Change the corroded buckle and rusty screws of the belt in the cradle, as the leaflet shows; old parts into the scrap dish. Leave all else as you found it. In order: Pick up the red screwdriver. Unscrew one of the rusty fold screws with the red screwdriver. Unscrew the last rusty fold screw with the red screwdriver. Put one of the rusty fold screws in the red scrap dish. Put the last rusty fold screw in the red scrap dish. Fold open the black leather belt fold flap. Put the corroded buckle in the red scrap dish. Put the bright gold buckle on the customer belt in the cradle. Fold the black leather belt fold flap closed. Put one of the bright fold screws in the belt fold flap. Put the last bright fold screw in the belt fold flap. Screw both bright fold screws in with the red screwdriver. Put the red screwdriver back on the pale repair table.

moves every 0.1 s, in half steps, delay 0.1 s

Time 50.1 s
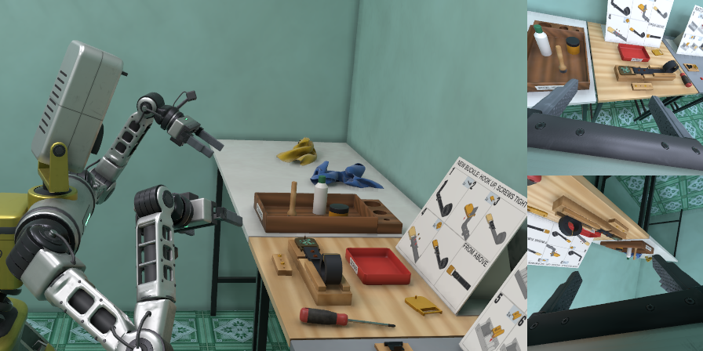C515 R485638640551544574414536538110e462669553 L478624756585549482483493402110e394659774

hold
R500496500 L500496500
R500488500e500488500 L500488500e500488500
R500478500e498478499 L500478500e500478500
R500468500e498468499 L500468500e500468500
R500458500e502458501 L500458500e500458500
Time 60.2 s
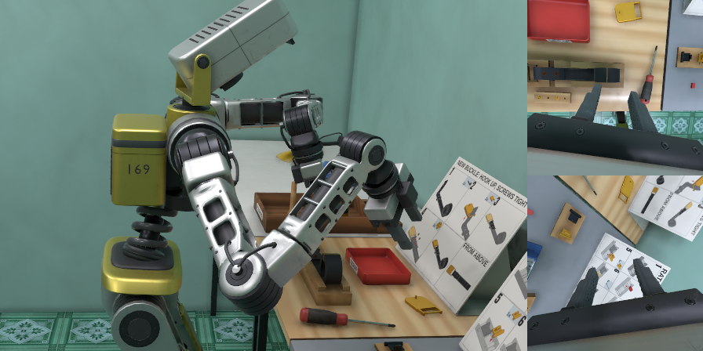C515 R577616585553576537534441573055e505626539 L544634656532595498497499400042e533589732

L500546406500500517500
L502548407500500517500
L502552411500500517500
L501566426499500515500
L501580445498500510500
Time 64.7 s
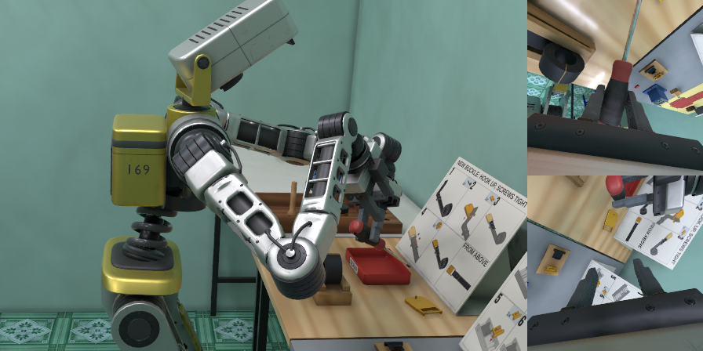C515 R569614621553576537534441574055e525621550 L568643652482582446563467430033e530613734

R475496599e569454561 L527468531485482524500
R477498598e565458568 L520480522490488516500
R490514586e547472564 L509490510495494507500
R506528572e531498556
R515532546501500503500e513514535
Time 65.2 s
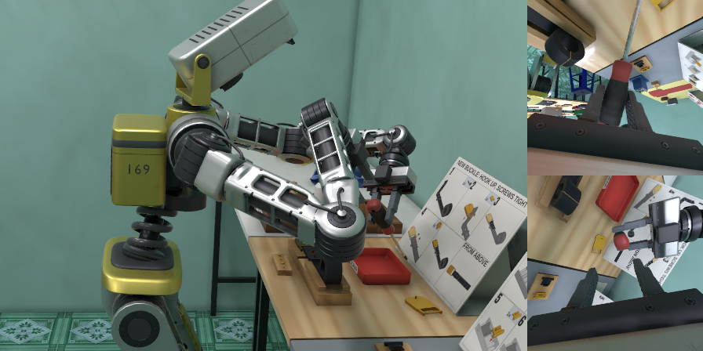C515 R563615648553576536534441574055e543610566 L575636660476571433578473443033e529612736

R517530523
R512518509500498500500
hold
hold
hold
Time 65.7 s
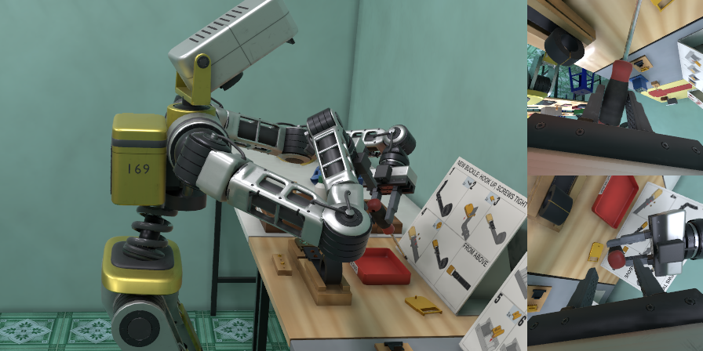C515 R566621655553577537534442574055e545612571 L575635659476571434578473443033e529612736

hold
R511514510
R521528518497502501500
R525534520
R525532520
R522530516
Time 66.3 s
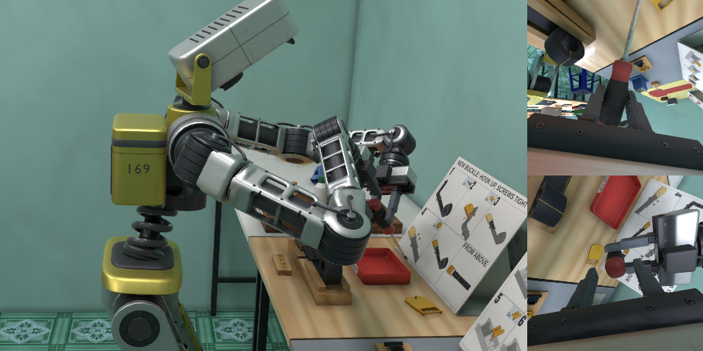C515 R571626658552578535535443574055e545615574 L575636659476571434578473443033e529612736

R519528513
R511516506
hold
hold
R500500500500500500460
R500500500500500500460
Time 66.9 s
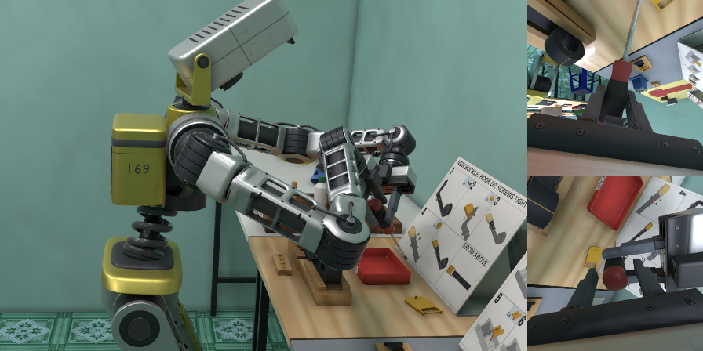C515 R574631660552577536535443574055e544618575 L575635659476571434578473443033e529612736

R500500500500500500460
R500500500500500500490
R500500500500500500490
R500500500500500500490
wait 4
L500500500500500500515
hold
hold
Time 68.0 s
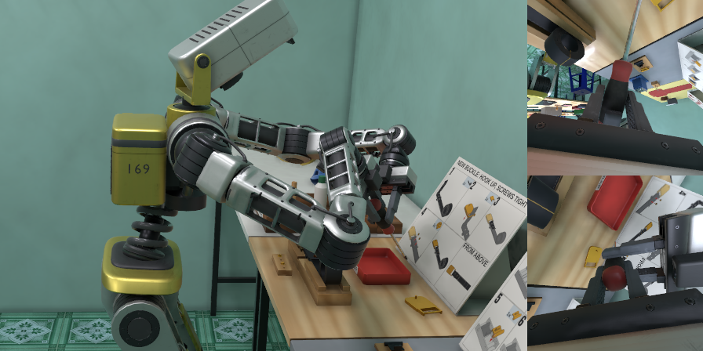C515 R574631661552577535535443574028e544618575 L575635659476571434578473443048e529612736

hold
L504492508
L507478522
L508468541498506495474
L504466559495514485500
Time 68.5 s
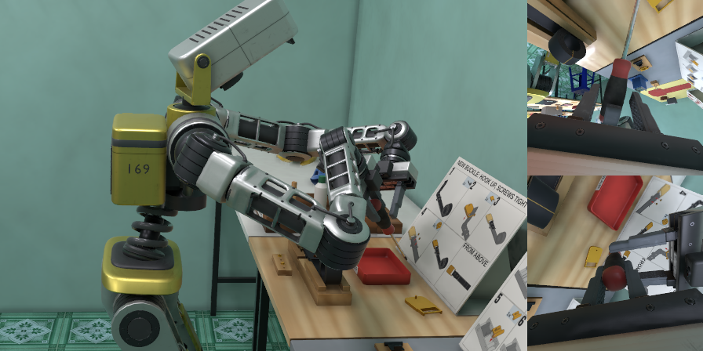C515 R574631660552577535535443574028e544618575 L576631664476571434576471442039e529610738

L490486569490524469500
L471518575484538450500
R496500505501506504500 L458542570482548438500
R482496527500508513500 L452552561482550434500
R468492548496514522500 L454550562484550433500
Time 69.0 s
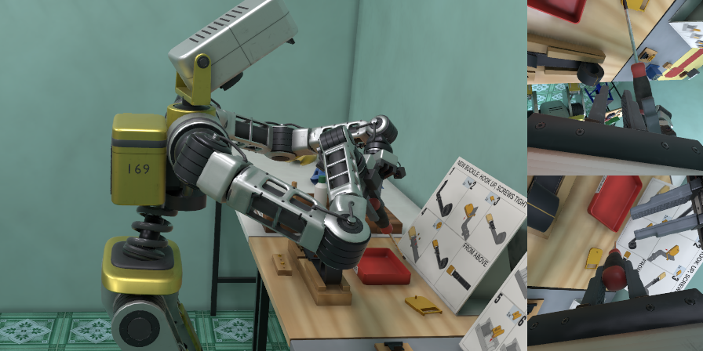C515 R573631662551579535537443573028e545618576 L569635680485571431537439430022e520615752

R456488567495520530500e534468600 L454550562487550431500
R448486579494522534500e533440603 L454550562489552432500
R444486584491524535500e525424601 L454550562490550433500
R442484583491526535500e513416598 L454550562493550431500
R442484583490528535500e501420598 L454552562496550430500
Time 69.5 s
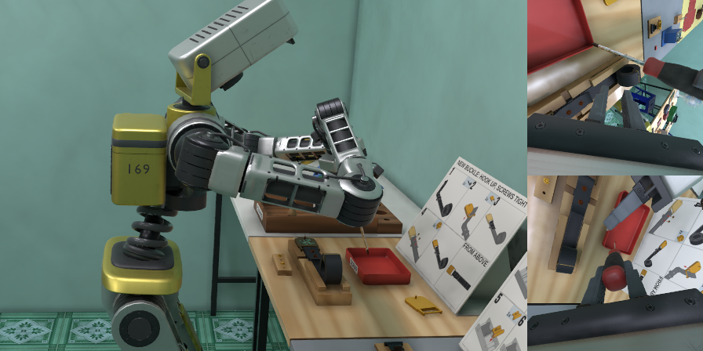C515 R560628682530593521566464566028e553606601 L557649697497568427460432438022e497625768

R443484581488528534500e487418600 L454550562496548428500e453504519
R443484581486530533500e474420601 L454550562498548429500e408498530
R449486577486528527500e465432591 L452548561501546428500
R455496565487522523500e462452582 L453548559502544430500
R471512545492516516500e470470553 L467546545503536446500
